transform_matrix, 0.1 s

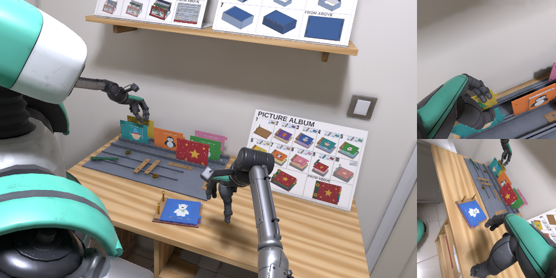R 448 16 167, -1 -2 -100, 13 99 -2, 86, tips 16 -4 124, 24 97 126, 6 97 125, -10 41 66, -21 39 60. L 473 682 146, 30 -17 -94, -74 -67 -11, 21, tips 15 -29 124, 23 -66 125, 6 -65 125, -10 -40 66, -22 -38 59. Base. Camera 74 -478 679, 49 75 -45, 86 -51 8
right matrix: -0.991 0.132 -0.012 0.448 0.132 0.991 -0.015 0.016 0.010 -0.017 -1.000 0.167; gripper: 0.086; thumb: 0.016 -0.004 0.124; index: 0.024 0.097 0.126; middle: 0.006 0.097 0.125; ring: -0.010 0.041 0.066; little: -0.021 0.039 0.060
left matrix: 0.606 -0.738 0.296 0.473 -0.727 -0.665 -0.171 0.682 0.323 -0.112 -0.940 0.146; gripper: 0.021; thumb: 0.015 -0.029 0.124; index: 0.023 -0.066 0.125; middle: 0.006 -0.065 0.125; ring: -0.010 -0.040 0.066; little: -0.022 -0.038 0.059
base: 0.000 0.000 0.000

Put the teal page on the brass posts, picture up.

right gripper: 0.085; middle: 0.006 0.098 0.125
left matrix: 0.606 -0.738 0.296 0.473 -0.727 -0.665 -0.170 0.682 0.323 -0.112 -0.940 0.142; gripper: 0.022; little: -0.021 -0.038 0.059
